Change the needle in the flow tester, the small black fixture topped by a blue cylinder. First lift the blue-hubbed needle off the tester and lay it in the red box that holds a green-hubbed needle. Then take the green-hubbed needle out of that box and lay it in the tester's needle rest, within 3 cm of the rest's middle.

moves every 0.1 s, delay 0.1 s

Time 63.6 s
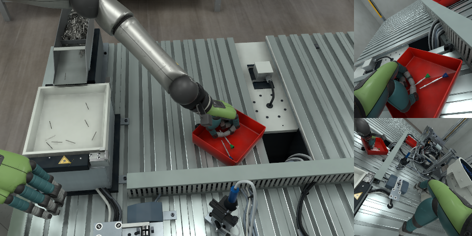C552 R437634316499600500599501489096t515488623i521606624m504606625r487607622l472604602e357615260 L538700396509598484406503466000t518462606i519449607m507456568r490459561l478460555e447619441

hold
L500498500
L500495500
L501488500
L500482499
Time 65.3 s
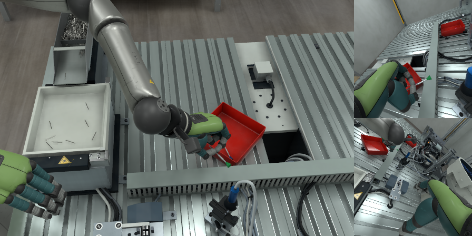C552 R437634316499600500599501489096t515488623i521606624m504606625r487607622l472604602e357615260 L524669356528595487424514436000t518461606i519449608m507456568r490459560l479460555e451611419

L481502454498489495500e491507448
L487503457499490496500
L499506465500493497500
L510508474
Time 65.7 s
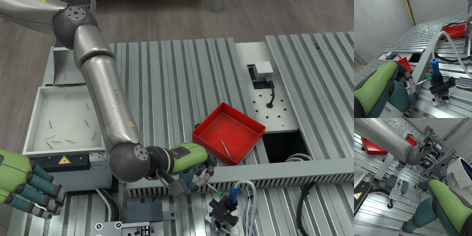C552 R437634316499600500599501489096t515488623i521606624m504606625r487607622l472604602e357615260 L520671338536593490435517426000t518461606i519449608m507456568r490459560l479460555e445614397

L513507483
L510505490
hold
hold
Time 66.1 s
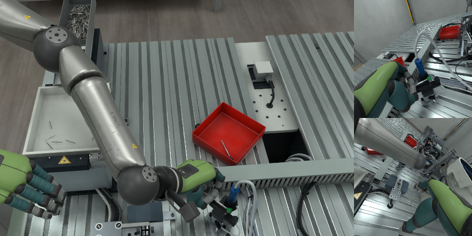C552 R437634316499600500599501489096t515488623i521606624m504606625r487607622l472604602e357615260 L524673333536593490436517425000t518461606i519449608m507456568r490459560l479460555e440614386

hold
hold
hold
L502501499
L503502497501500502500
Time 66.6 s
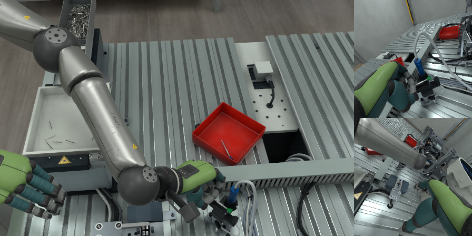C552 R437634316499600500599501489096t515488623i521606624m504606625r487607622l472604602e357615260 L524673333536593490436517425000t518461606i519449608m507456568r490459560l479460555e440614386

L503503497502500502500
L503504497502500502500
L502504498
L500504499
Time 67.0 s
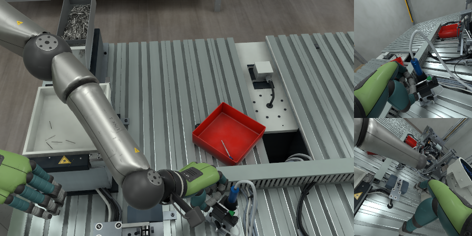C552 R437634316499600500599501489096t515488623i521606624m504606625r487607622l472604602e357615260 L525675332533594493435517426000t518461606i519449608m507456568r490459560l479460555e435614377

L500504501
L500500500
hold
hold
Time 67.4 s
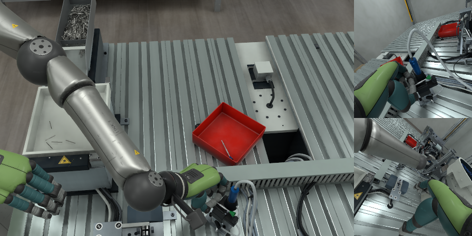C552 R437634316499600500599501489096t515488623i521606624m504606625r487607622l472604602e357615260 L525675332533594493435517426000t518461606i519449607m507456568r490459560l479460555e435614377

hold
hold
hold
Lt500499500i500501500
hold
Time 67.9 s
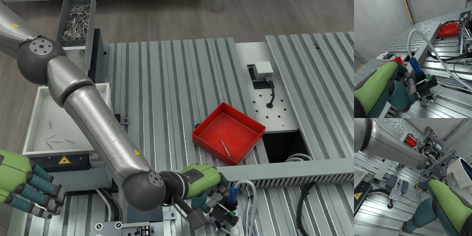C552 R437634316499600500599501489096t515488623i521606624m504606625r487607622l472604602e357615260 L525675332533594493435517426000t518461606i519449608m507456568r490459560l479460555e435614377

Lt500501500i500499500
L500500500t500502500i500498500
Lt500503500i500497500
Lt500504500i500497500
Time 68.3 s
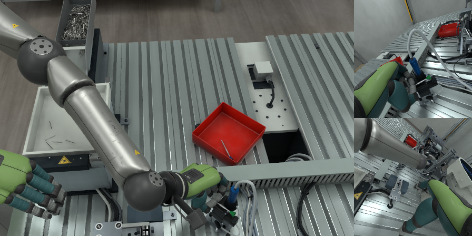C552 R437634316499600500599501489096t515488623i521606624m504606625r487607622l472604602e357615260 L525675332533594493435517426000t518462606i519448608m507456568r490459560l479460555e435614377

Lt500505500i499494500m500500501r500500501l500500501
Li499494500m500500504r500501503l500500502
Lt500503501m500500505r500501504
Lt500500501m500500502r500501503l500500502
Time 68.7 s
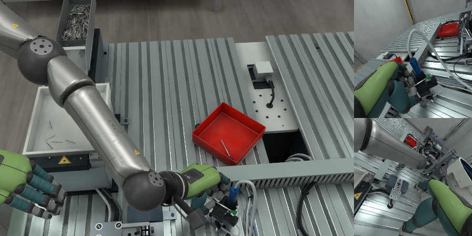C552 R437634316499600500599501489096t515488623i521606624m504606625r487607622l472604602e357615260 L525675332533594493435517426003t518467606i519442608m507456569r490459561l478460556e435614377

Lm499500502r500500502l500500502
Lm499500502r500500502
L500500501
Ll501501501
hold
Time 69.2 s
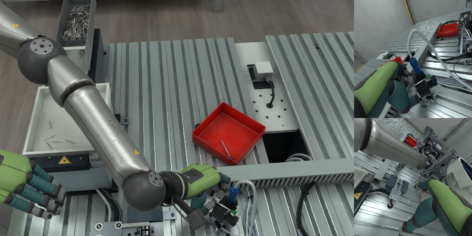C552 R437634316499600500599501489096t515488623i521606624m504606625r487607622l472604602e357615260 L525675332533594493435517426004t518467606i518440608m506457574r490460566l478460558e436614378

L500499500
L498494501
L494487503
L490480508t500499500
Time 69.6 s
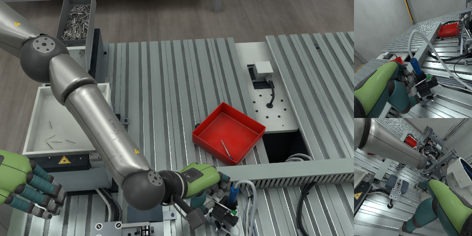C552 R437634316499600500599501489096t515488623i521606624m504606625r487607622l472604602e357615260 L525673333533594493435517426004t518467606i518440608m506457574r491460566l479461559e439614383

L485475513
L482472518
L481472520
L482474519e513488534
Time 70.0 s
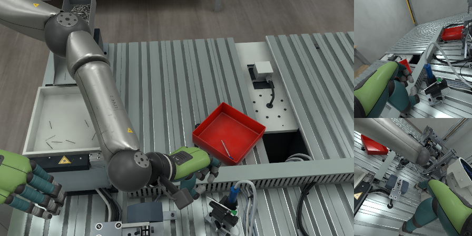C552 R437634316499600500599501489096t515488623i521606624m504606625r487607622l472604602e357615260 L518662339534594492435517426003t518466606i518440608m506457574r491460566l479461559e447610401

L483477517e510488528
L488483513
L492489509
L496494504
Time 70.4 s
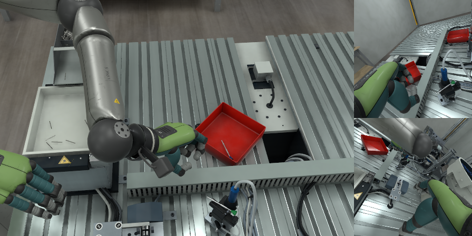C552 R437634316499600500599501489096t515488623i521606624m504606625r487607622l472604602e357615260 L511654345533594492435517426003t518466606i518440608m506457574r491460566l479461559e450607409

hold
hold
L501502499
L503508497499499501500
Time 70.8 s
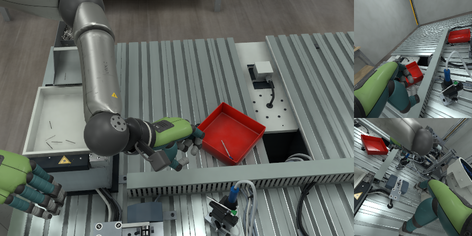C552 R437634316499600500599501489096t515488623i521606624m504606625r487607622l472604602e357615260 L510652346533594493435517426003t518466606i518440608m506457574r491460566l479461559e450606410

L505515493498497503500
L508524489497494505500
L510531487495492506500
L510533487495492506500
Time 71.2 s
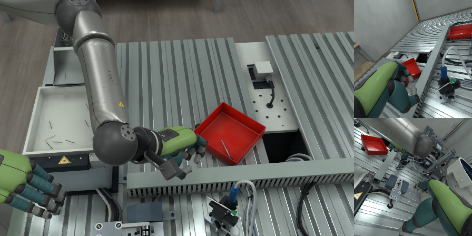C552 R437634316499600500599501489096t515488623i521606624m504606625r487607622l472604602e357615260 L513659343529595491438512422003t518466606i518440608m506457574r491460566l479461559e449609405

L509530487496493505500
L507523490497495504500
L505514494497496502500
L503507497
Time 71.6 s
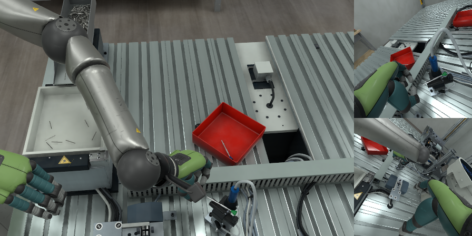C552 R437634316499600500599501489096t515488623i521606624m504606625r487607622l472604602e357615260 L517672337522597488447501415003t518466606i518440608m506457574r491460566l479461559e442614389

hold
L500500500
hold
hold
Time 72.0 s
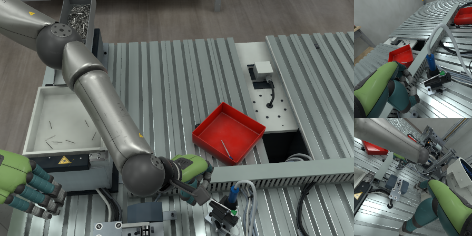C552 R437634316499600500599501489096t515488623i521606624m504606625r487607622l472604602e357615260 L517673337522597487448500415003t518466606i518440608m506457574r491460566l479461559e442614388

hold
L502502498499501498500
L504504497497502496500
L506506496497502496500
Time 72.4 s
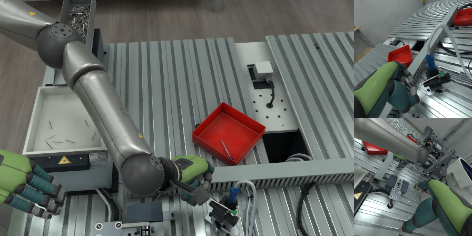C552 R437634316499600500599501489096t515488623i521606624m504606625r487607622l472604602e357615260 L518674336524596486447501415003t518466606i518440608m506457574r491460566l479461559e442614389

L506505496497502496500
L506503495
L506502497
L503501497
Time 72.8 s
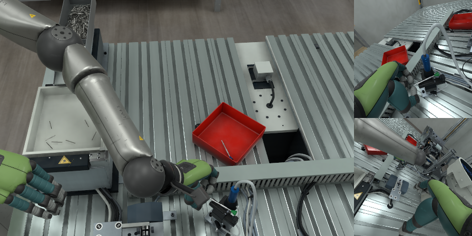C552 R437634316499600500599501489096t515488623i521606624m504606625r487607622l472604602e357615260 L521676334528594482445500416003t518466606i518440608m506457574r491460566l479461559e441616387

L501500499500500499500
hold
hold
Lt500498500i500503500
Lt500496500i501505500
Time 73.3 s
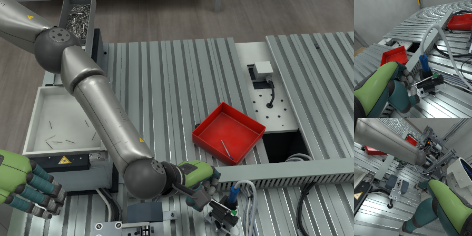C552 R437634316499600500599501489096t515488623i521606624m504606625r487607622l472604602e357615260 L521676334529594482445501416002t518466606i518440608m506457574r491460566l479461559e440616387

hold
Lt500497500i501505500
Li500505500
Lt500498500
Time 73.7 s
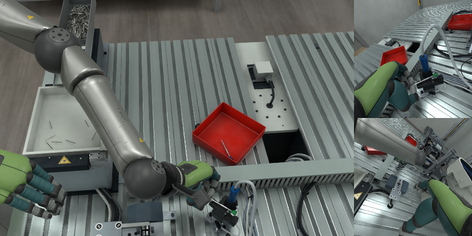C552 R437634316499600500599501489096t515488623i521606624m504606625r487607622l472604602e357615260 L521676334529594482445501416000t518462607i519446608m506457574r491460566l479461559e440616387

Lt500497500
Lt500496500
Lt500500499i500502499
Lt500498498i501504498m500500499r500500498l500500499
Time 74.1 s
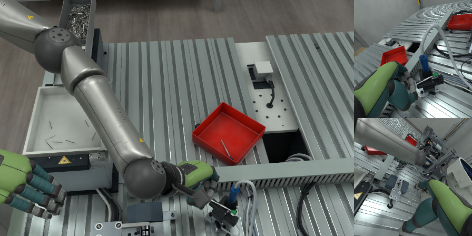C552 R437634316499600500599501489096t515488623i521606624m504606625r487607622l472604602e357615260 L521676334529594482445501416000t518460607i519447609m506457574r491460566l479461559e440616387

Lm500500497r500500497l500500497
hold
L500498500m500500497r500500497l500500497
L500496500m500500497l500499498
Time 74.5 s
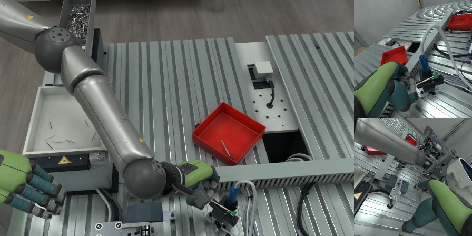C552 R437634316499600500599501489096t515488623i521606624m504606625r487607622l472604602e357615260 L521676334529594482445501416000t518461607i520448608m506457571r491460563l479461556e440616387

L500494500r499499498
L500494500
L500495500500502500500
L500496501500504500500
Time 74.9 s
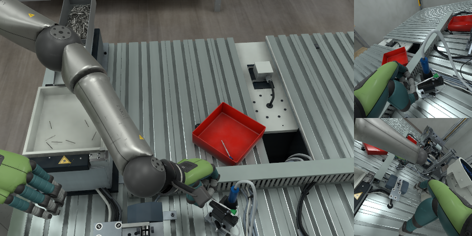C552 R437634316499600500599501489096t515488623i521606624m504606625r487607622l472604602e357615260 L521673334529594481444501417000t518461607i520448608m506457568r490459561l479460555e441615388

L500498502500506500500e508497515
L500500502500509501500
L500501502500508501500
L499502502500506500500
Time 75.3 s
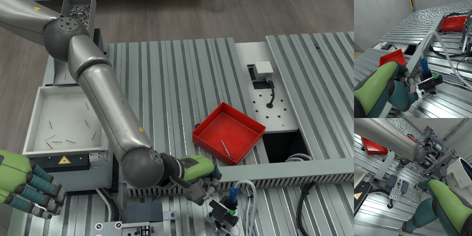C552 R437634316499600500599501489096t515488623i521606624m504606625r487607622l472604602e357615260 L521673335526594479436500424000t518461607i520448608m506457568r490459561l479460555e445614395

L499501501500504500500
hold
hold
hold
L501501500
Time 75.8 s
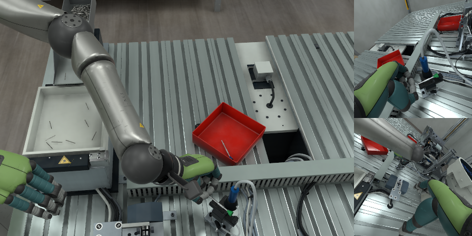C552 R437634316499600500599501489096t515488623i521606624m504606625r487607622l472604602e357615260 L521673335525594478433501426000t518461607i520448608m506457568r490459561l479460555e445614397

L501502500
L501503500
L501503500
L500504500
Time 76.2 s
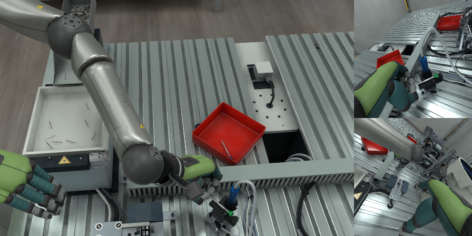C552 R437634316499600500599501489096t515488623i521606624m504606625r487607622l472604602e357615260 L521674335525594478433500426000t518461607i520448608m506457568r490459561l479460555e445615397

L500504500
L500504501
L500503501
L500503500
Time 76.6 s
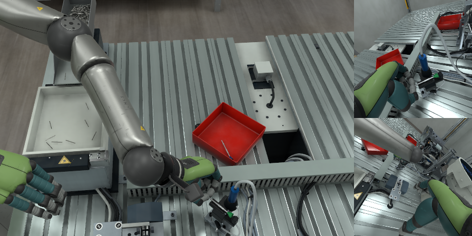C552 R437634316499600500599501489096t515488623i521606624m504606625r487607622l472604602e357615260 L521676335525594478433500426000t518461607i520448608m506457568r490459561l479460555e445616396

hold
L500502500
hold
hold
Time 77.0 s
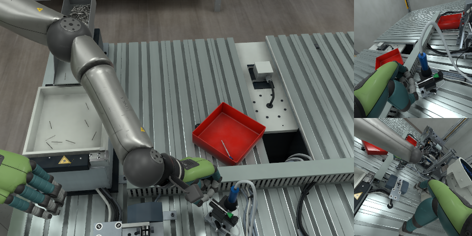C552 R437634316499600500599501489096t515488623i521606624m504606625r487607622l472604602e357615260 L521676335525594478433500426000t518461607i520448608m506457568r490459561l479460555e444616396

hold
Lt500499499i500502499r500500499
Lt500500499i500501500r500500499
Lt500501500i500499500r500500501
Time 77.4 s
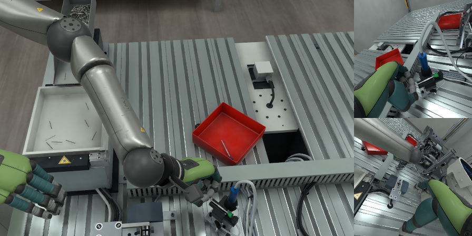C552 R437634316499600500599501489096t515488623i521606624m504606625r487607622l472604602e357615260 L521676335525594478433501426000t518461606i519449608m506457568r490459560l478460555e444616396

Lt500502500i500498500r500500501
Lt500503500i500497500
Lt500504500i499494500m500500501l500500501
Lt500504500i499493500m500500502r500500502l500500502
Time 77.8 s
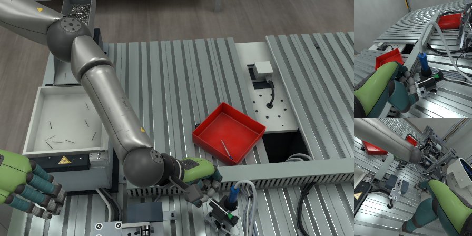C552 R437634316499600500599501489096t515488623i521606624m504606625r487607622l472604602e357615260 L521676335525594478433501426000t518464606i519445608m506457568r490459561l478460555e444616396

Lt500502500m500501503r500501503
Lm500501503r500501503l500500502
Lm500500502r500500502l500500502
Lm500500502r500500502
Lm500499502
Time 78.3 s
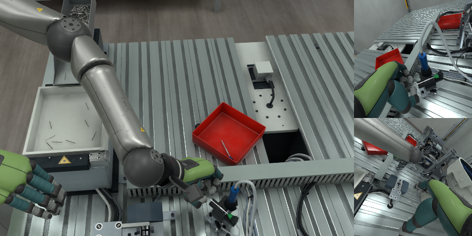C552 R437634316499600500599501489096t515488623i521606624m504606625r487607622l472604602e357615260 L521676335525594478433501426003t518466606i518440608m506457573r490460565l478460558e444616396

Ll501501501
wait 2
L495499505m500500501
L489496510
L486488514
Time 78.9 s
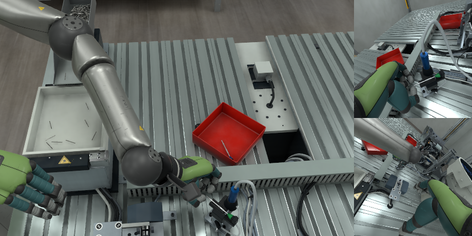C552 R437634316499600500599501489096t515488623i521606624m504606625r487607622l472604602e357615260 L519676337525594478433501426003t518466606i518440608m506457574r490460566l479461559e446616401

L484479515
L483471516e510488531
L484468516e509485528
L485468515500500500500e507486525
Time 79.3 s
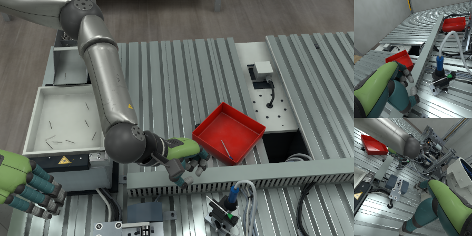C552 R437634316499600500599501489096t515488623i521606624m504606625r487607622l472604602e357615260 L512666343526594478433501426003t518466606i518440608m506457574r490460566l479461559e449614411

L486471513e505488520
L490478509
L493485506
hold
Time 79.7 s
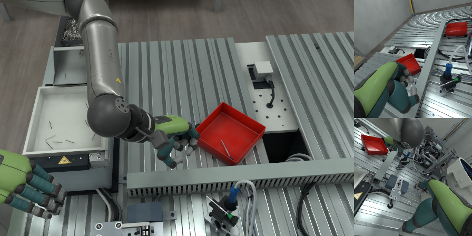C552 R437634316499600500599501489096t515488623i521606624m504606625r487607622l472604602e357615260 L507655348526594478433501426003t518466606i518440608m506457574r490460566l479461559e451609420

L499498501
hold
hold
hold
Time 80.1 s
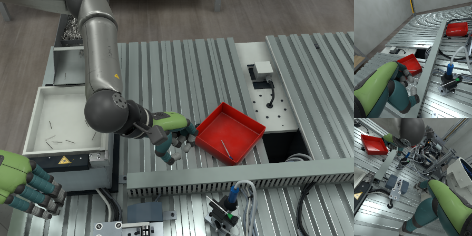C552 R437634316499600500599501489096t515488623i521606624m504606625r487607622l472604602e357615260 L506654349526594478433501426003t518466606i518440608m506457574r490460566l479461559e451608421

hold
hold
hold
hold
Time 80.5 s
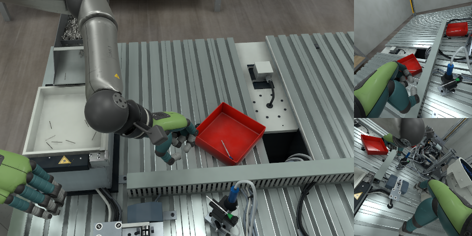C552 R437634316499600500599501489096t515488623i521606624m504606625r487607622l472604602e357615260 L506654349526594478433501426003t518466606i518440608m506457574r490460566l479461559e451608421

done
